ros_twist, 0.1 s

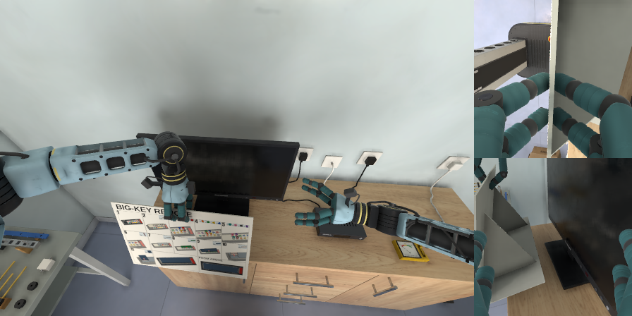R 475 -162 1109, 27 95 -17, 96 -28 0, 112, tips 19 -66 131, 19 66 131, -19 67 131, -19 -66 131. L 391 198 1105, -27 0 -96, 96 1 -27, 0, tips 18 5 129, 19 -8 130, -19 -9 129, -19 4 130. Base. Head 6 46. Camera 135 8 1631, 69 7 -72, 10 -99 0

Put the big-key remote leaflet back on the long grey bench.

right_twist: {linear: {x: 0.000, y: 0.000, z: 0.000}, angular: {x: 0.00, y: 0.00, z: 0.00}}
right_gripper: {position: 0.112}
right_thumb: {thumb_x: 0.000, thumb_y: 0.000, thumb_z: 0.000}
right_index: {index_x: 0.000, index_y: 0.000, index_z: 0.000}
right_middle: {middle_x: 0.000, middle_y: 0.000, middle_z: 0.000}
right_ring: {ring_x: 0.000, ring_y: 0.000, ring_z: 0.000}
left_twist: {linear: {x: -0.001, y: -0.001, z: 0.031}, angular: {x: 0.00, y: 0.00, z: 0.00}}
left_gripper: {position: 0.000}
left_thumb: {thumb_x: 0.000, thumb_y: 0.000, thumb_z: 0.000}
left_index: {index_x: 0.000, index_y: 0.000, index_z: 0.000}
left_middle: {middle_x: 0.000, middle_y: 0.000, middle_z: 0.000}
left_ring: {ring_x: 0.000, ring_y: 0.000, ring_z: 0.000}
cmd_vel: {linear: {x: 0.000, y: 0.000}, angular: {z: 0.00}}
head: {pan: 0.00, tilt: 0.00}
